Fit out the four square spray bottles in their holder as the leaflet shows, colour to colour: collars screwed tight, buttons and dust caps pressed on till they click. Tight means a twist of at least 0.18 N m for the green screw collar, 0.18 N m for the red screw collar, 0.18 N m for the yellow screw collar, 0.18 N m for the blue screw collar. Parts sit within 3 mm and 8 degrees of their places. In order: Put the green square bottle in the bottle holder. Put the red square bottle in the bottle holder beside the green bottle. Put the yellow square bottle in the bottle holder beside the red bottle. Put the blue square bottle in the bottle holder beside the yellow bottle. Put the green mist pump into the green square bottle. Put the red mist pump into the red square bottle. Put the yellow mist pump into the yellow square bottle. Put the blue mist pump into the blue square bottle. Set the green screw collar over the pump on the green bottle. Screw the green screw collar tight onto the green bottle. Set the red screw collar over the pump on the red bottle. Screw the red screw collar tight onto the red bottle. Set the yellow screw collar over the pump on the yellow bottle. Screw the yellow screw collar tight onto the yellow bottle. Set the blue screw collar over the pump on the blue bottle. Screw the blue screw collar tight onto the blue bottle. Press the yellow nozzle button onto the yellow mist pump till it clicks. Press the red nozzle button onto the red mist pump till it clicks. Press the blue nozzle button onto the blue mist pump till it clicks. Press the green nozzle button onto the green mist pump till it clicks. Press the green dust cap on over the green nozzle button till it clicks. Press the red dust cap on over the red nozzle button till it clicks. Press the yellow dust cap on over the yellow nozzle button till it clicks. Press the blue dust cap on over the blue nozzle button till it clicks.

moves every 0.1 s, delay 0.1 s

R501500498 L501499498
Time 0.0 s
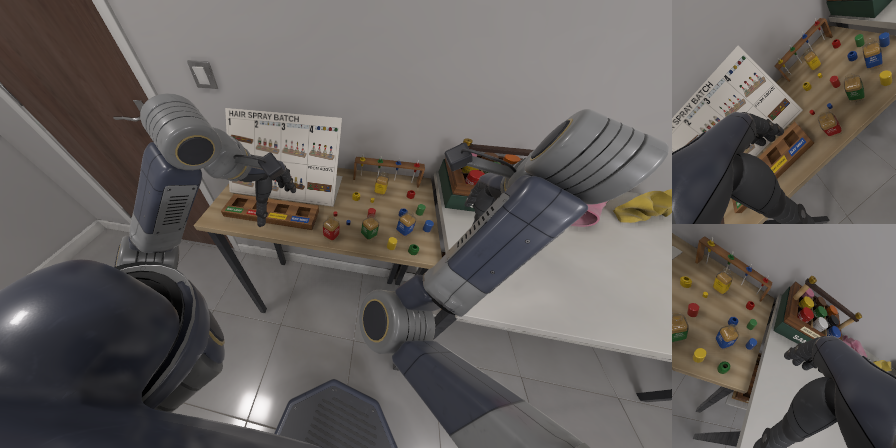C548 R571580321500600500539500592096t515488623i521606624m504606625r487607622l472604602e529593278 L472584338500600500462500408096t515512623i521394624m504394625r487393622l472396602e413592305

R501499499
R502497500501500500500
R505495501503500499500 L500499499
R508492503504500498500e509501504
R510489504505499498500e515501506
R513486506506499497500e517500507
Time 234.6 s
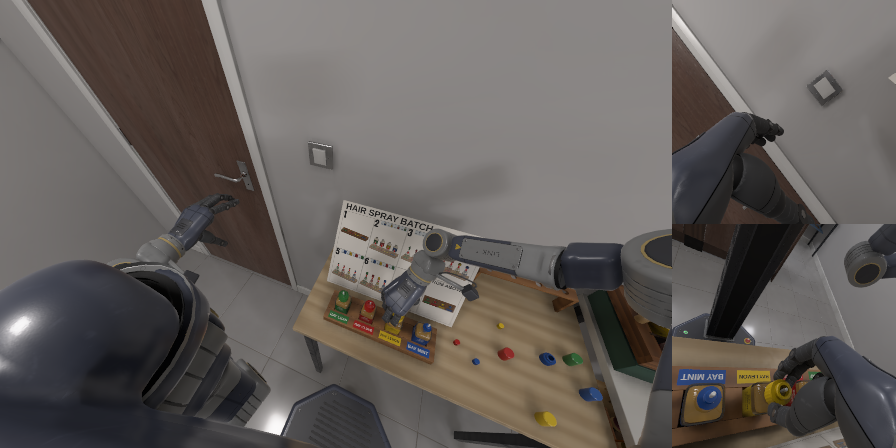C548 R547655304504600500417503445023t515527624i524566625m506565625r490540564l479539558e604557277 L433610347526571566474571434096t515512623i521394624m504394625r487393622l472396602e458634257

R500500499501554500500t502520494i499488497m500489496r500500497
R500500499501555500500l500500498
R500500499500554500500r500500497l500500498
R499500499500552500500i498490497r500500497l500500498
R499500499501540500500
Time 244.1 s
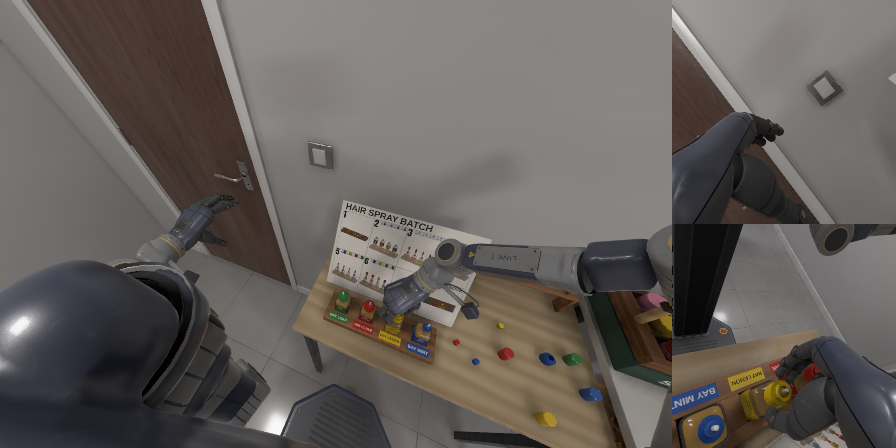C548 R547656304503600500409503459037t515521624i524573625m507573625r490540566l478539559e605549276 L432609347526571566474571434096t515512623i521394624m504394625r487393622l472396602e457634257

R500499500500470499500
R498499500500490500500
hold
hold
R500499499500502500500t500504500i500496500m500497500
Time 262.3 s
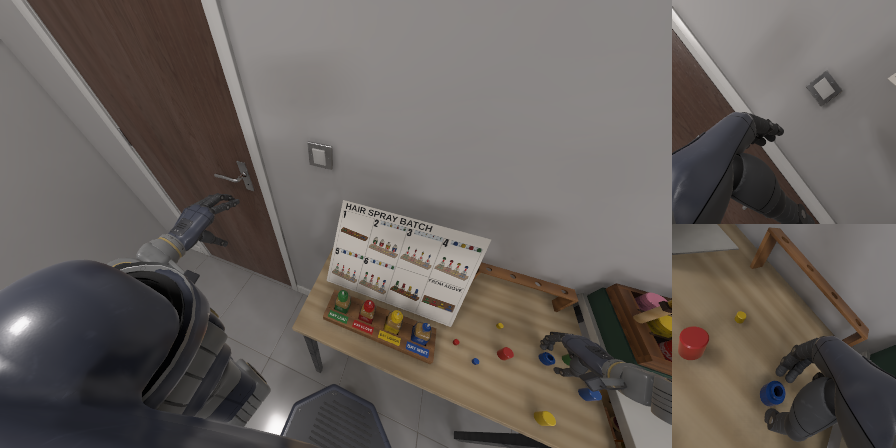C548 R653675282500600499512501599037t515521624i524573625m506574625r490540565l478539559e633563214 L432609347526571566474571434096t515512623i521394624m504394625r487393622l472396602e457634258

R499504499l500500501
R500501500
hold
hold
R499499499
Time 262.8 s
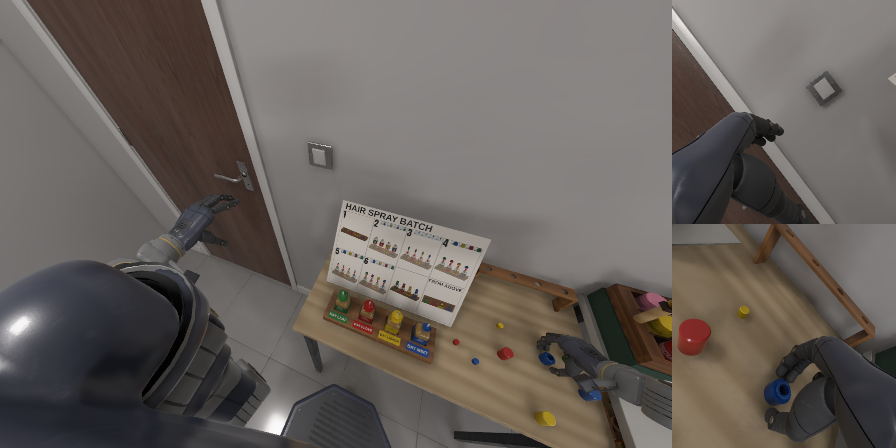C548 R653678283501600500511500599040t515520624i524574625m506574625r490540566l478539559e632566214 L432609347526571566474571434096t515512623i521394624m504394625r487393622l472396602e457634257

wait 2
R498500499t500508500i500492500m500492500
Rt500512500i500488500m500489500
Rt500505500i500495500m500495500
Rt500504499i500499499r500500499
Rt501509498i499497499m500498499r500500497l501500498
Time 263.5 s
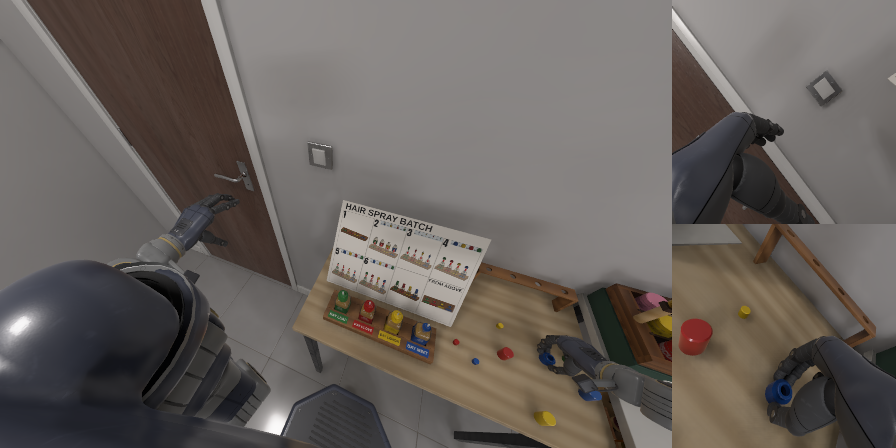C548 R653679283501600500511500599025t515526624i524567626m506567625r490540566l478539559e632566214 L432609347526571566474571434096t515512623i521394624m504394625r487393622l472396602e457634257

Rt501513497i499494498m500495498
Rt501511497r500500497l501501497
Rt501512497i499491498m500493498r500500497
Ri499492498r500500497l500500498
Rr500500497l500500498
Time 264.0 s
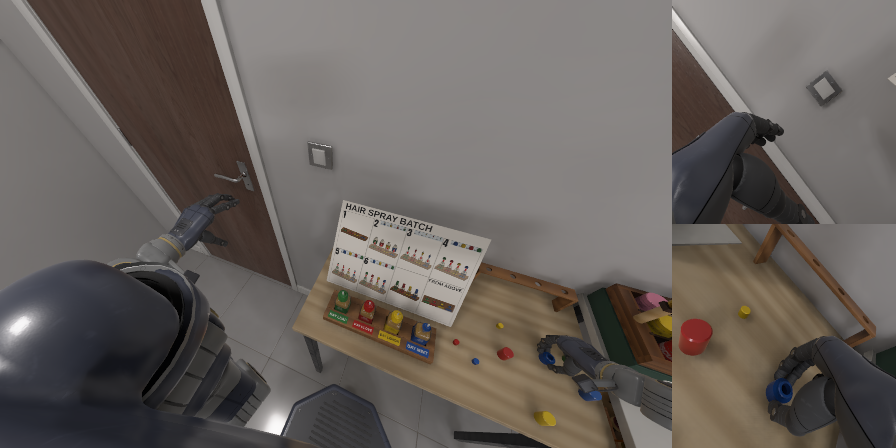C548 R653679283501600500511500599023t515529624i524567625m506567625r490540562l479540556e632566214 L432609347526571566474571434096t515512623i521394624m504394625r487393622l472396602e457634257

Rr500500497l500500498
hold
Rr500501497l500501498
hold
hold
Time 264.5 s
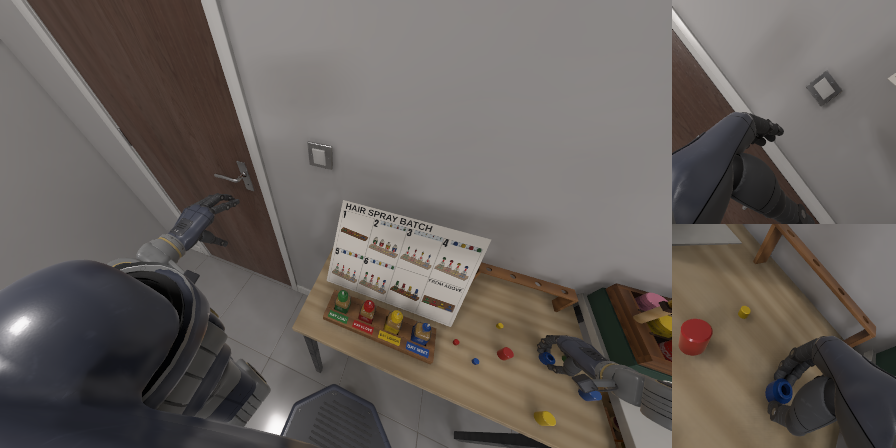C548 R653679283501600500511500599023t515528624i524566625m506566625r490541558l479541553e632566214 L432609347526571566474571434096t515512623i521394624m504394625r487393622l472396602e457634257

R497490500500499500500r499501499l500501499
R493480501500498500500
R484472502500493500500
R475470503500487500500r500502499l500500499
R472474504500484500500
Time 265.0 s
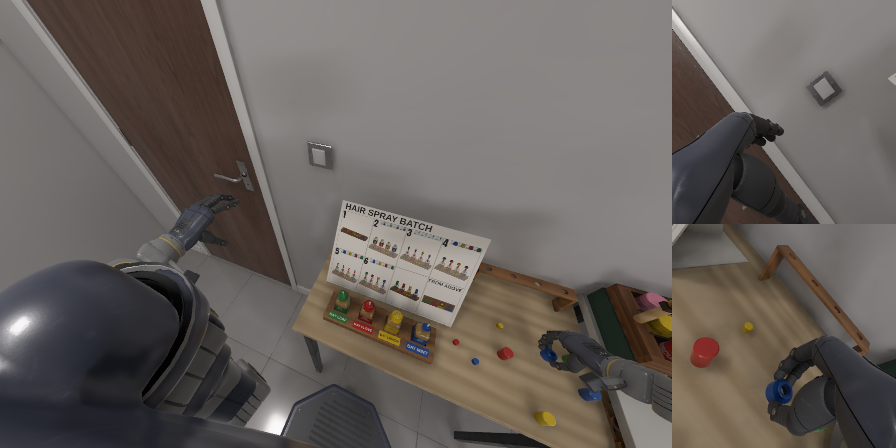C548 R648670283501600500503500600023t515528624i524566625m506566625r490542556l478542551e633559213 L432609347526571566474571434096t515512623i521394624m504394625r487393622l472396602e457634257

R473479504500482500500
R473481505500481500500e499489501
R472482504500481500500e499493497
R470484502500482500500e499492501
R469484502500482501500e499491503
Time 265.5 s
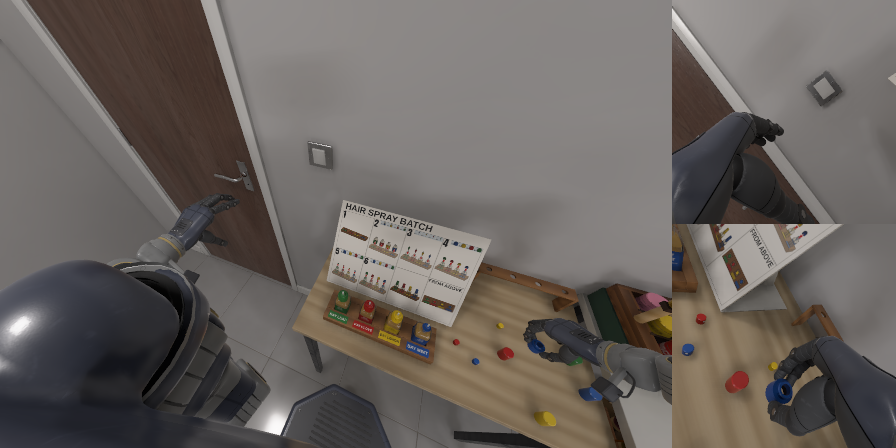C548 R633659286501600500469500595023t515528624i524566625m506566625r490544556l478542551e632549213 L432609347526571566474571434096t515512623i521394624m504394625r487393622l472396602e457634257

R467486504500481501500e499493504
R467488505500481500500e499493508
R467488505500481500500e499493512
R468488505500481500500
R469489504500482500500
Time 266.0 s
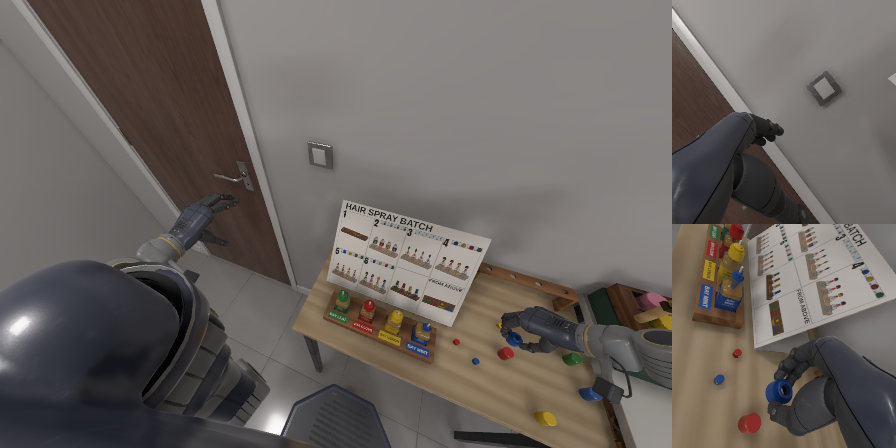C548 R616651288501600501437500578023t515528624i524566625m506566625r490544556l478542551e631545216 L432609347526571566474571434096t515512623i521394624m504394625r487393622l472396602e457634257

R470489504500482500500
R470490504500481500500e499499514
R468492504500481501500e500503514
R467493505500482501500e500505515
R467493505500482500500e499506518
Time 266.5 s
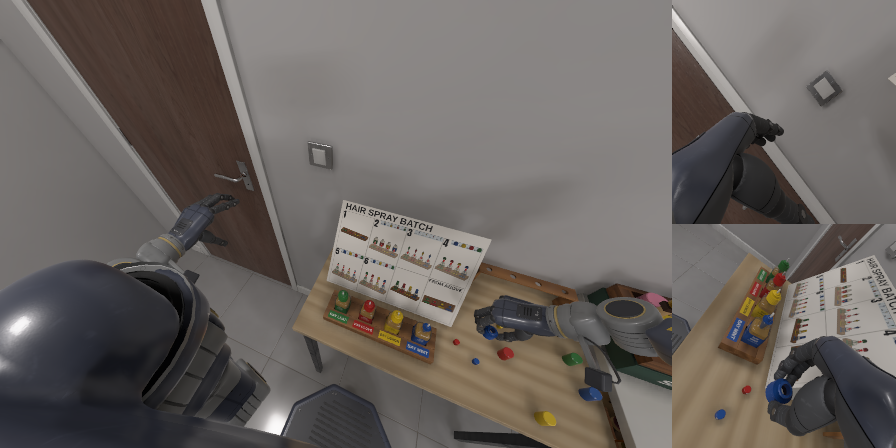C548 R599647291500600501414500551023t515528624i524566625m506566625r490544556l478542551e631542224 L432609347526571566474571434096t515512623i521394624m504394625r487393622l472396602e457634257

R468494505500481500500e498504520
R468494505500481500500e496503525
R467495506500482500500
R466496505500482500500
R464500506500483500500
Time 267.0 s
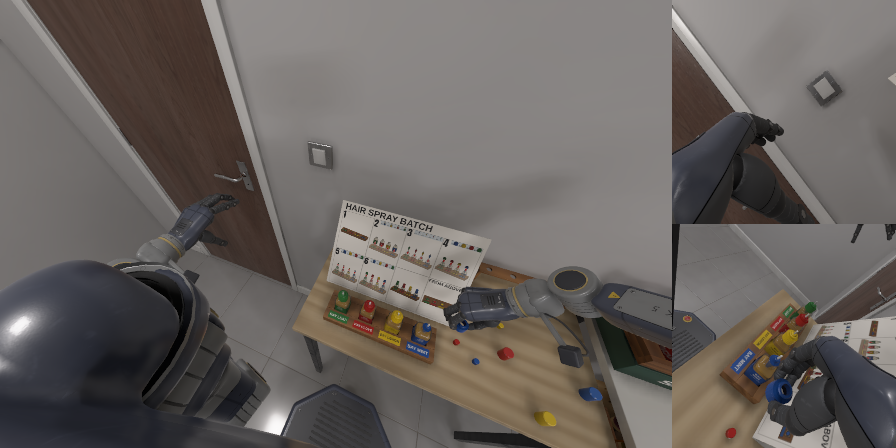C548 R581644294500600501402500518023t515528624i524566625m506566625r490544556l478542551e629544236 L432609347526571566474571434096t515512623i521394624m504394625r487393622l472396602e457634257

R464504506500486500500
R471507504500492500500
R480510501500496500500t500513497i499494499
R490514499
R498515498
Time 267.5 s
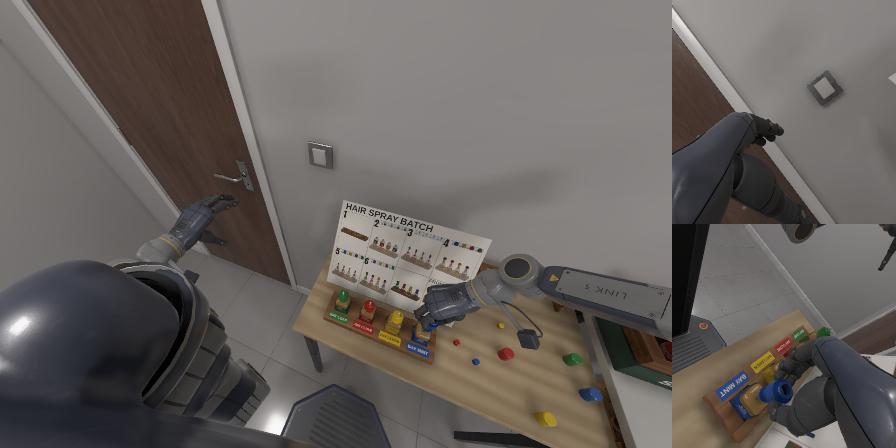C548 R566648296501600501400501499023t515529624i524567625m506566625r490544556l478542551e624546250 L433609347526571566474571434096t515512623i521394624m504394625r487393622l472396602e458634257

R500509498
R500503499
hold
hold
hold
R500501499
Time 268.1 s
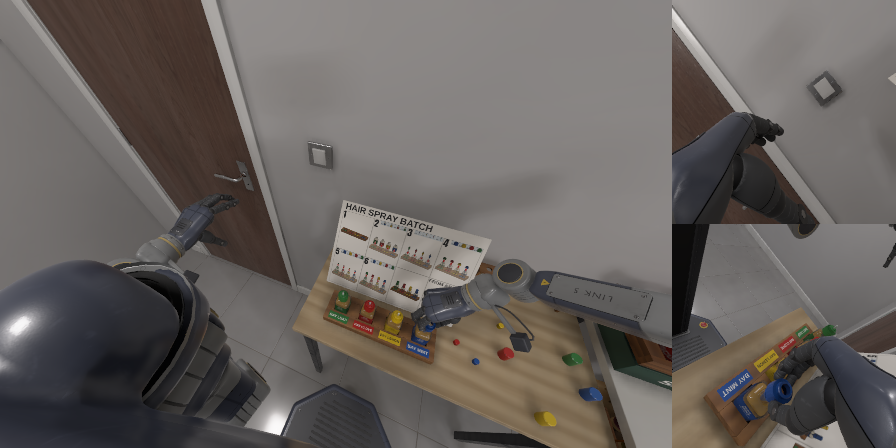C548 R566651296500600501400500500023t515529624i524567625m506566625r490544556l478542551e624550252 L432609347526571566474571434096t515512623i521394624m504394625r487393622l472396602e457634257

R500503500
R500504499
R500504498
R499505499
R499505499
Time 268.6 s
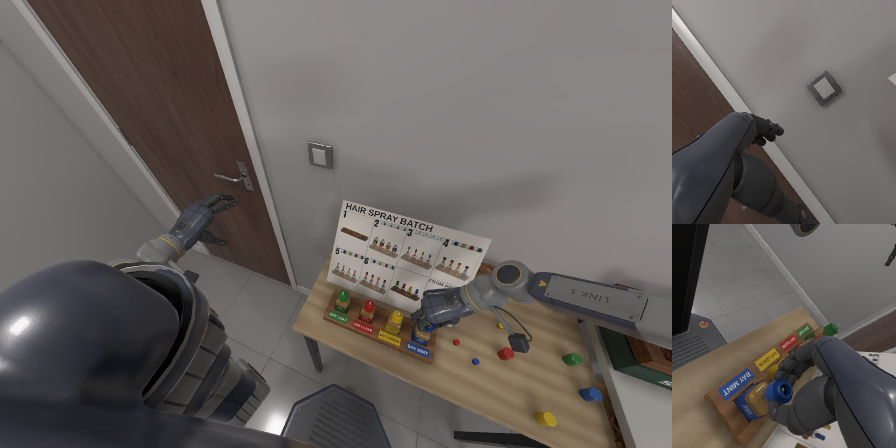C548 R566653296500600501400500500023t515529624i524567625m506566625r490544556l478542551e624551252 L432609347526571566474571434096t515512623i521394624m504394625r487393622l472396602e457634257

R499503499
hold
hold
R500500499501523500500
R499500499501546500500t500518494i499490497m500492496
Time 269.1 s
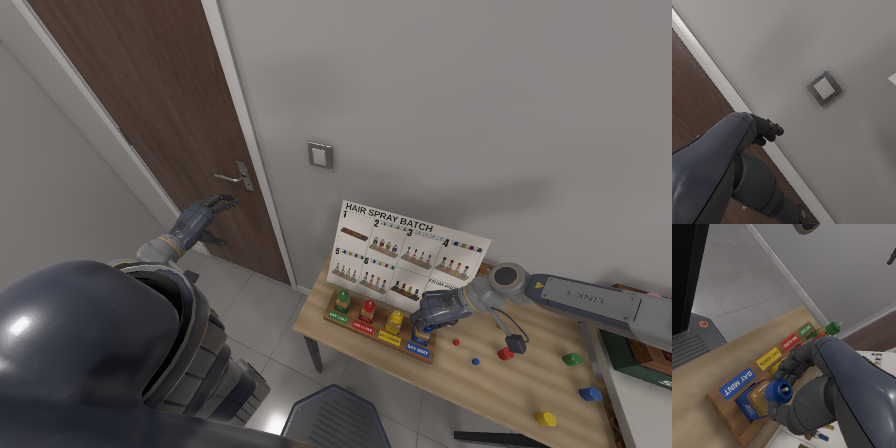C548 R565654296500600501400500500023t515529624i524567625m506566625r490544556l478542551e624552253 L432609347526571566474571434096t515512623i521394624m504394625r487393622l472396602e457634257

R499500498500554500500t501519493m500491496
R498500499500555500500
R498499501501554501500t503519494
R498499502501553500500e492501517
R499500501501553499500e502527508
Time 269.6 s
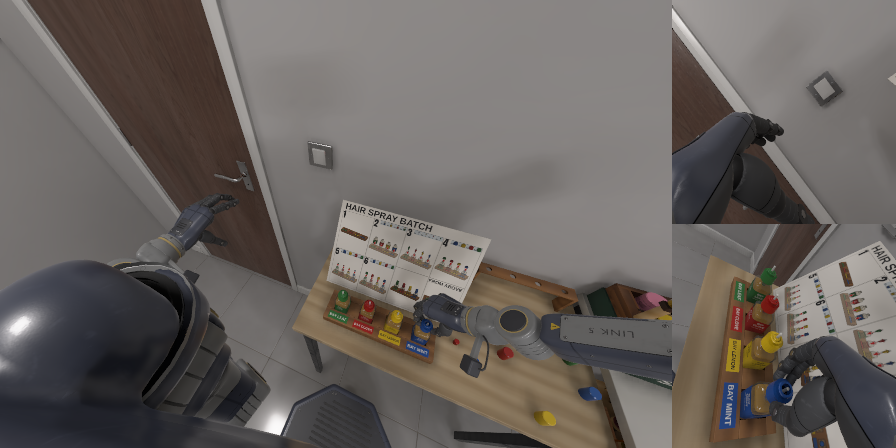C548 R565655297500600500442500582022t514529624i524566625m506566625r490544556l478542551e622542253 L432609347526571566474571434096t515512623i521394624m504394625r487393622l472396602e457634258

R501501498500554499500
R501500498499554500500
R500500499500554500500e487552521
R499500499500555499500
R498499499500555499500e475553521
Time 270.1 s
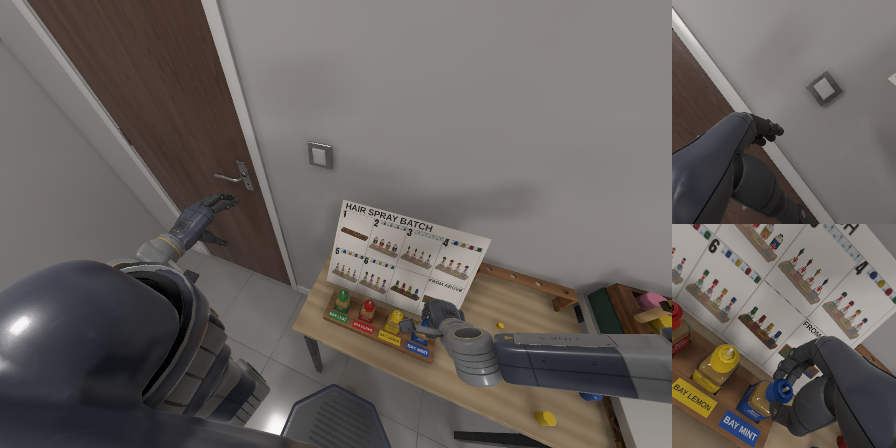C548 R565655296500600500540500592022t514529624i525566625m506566625r490544556l478542551e620562260 L432609347526571566474571434096t515512623i521394624m504394625r487393622l472396602e457634258

R498499499499555499500t504519494e473541521
R498499499500552500500e474534516
R498500498500534500500
hold
R499500499500502500500
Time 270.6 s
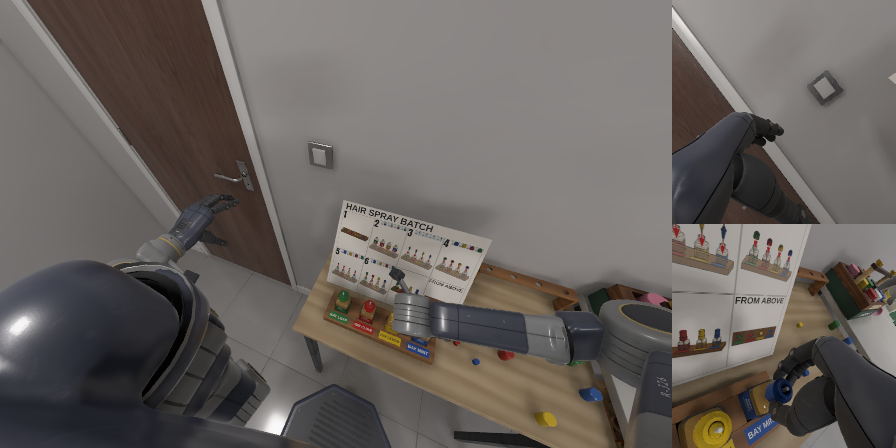C548 R565655296500600499597500525022t515529624i525566625m506566624r490544556l478542551e609583267 L433609347526571566474571434096t515512623i521394624m504394625r487393622l472396602e458634257

hold
Rt503516496i498492498m499493498
R500499500500503500500t501506498i499497499m500497499
R500499500500505500500t500499500i500501500m500501500
R500499499500490500500t500498500i500502500m501502500
